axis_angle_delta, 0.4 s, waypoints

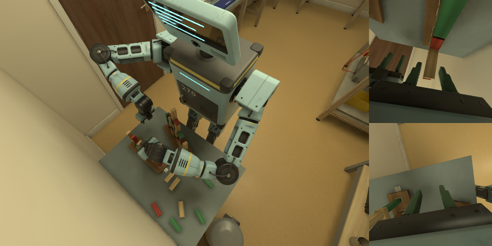R 294 -235 111, 0 -25 -97, -100 -2 0, 44. L 435 -98 166, 1 -75 -67, 100 2 0, 44. Base. Camera 534 324 1009, -36 -34 -87, -65 76 -3

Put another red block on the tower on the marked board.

left position: 0.0 2.4 4.4; rotation: 0.35 -0.01 -0.94 7.5
base: 0.0 0.0 0.0
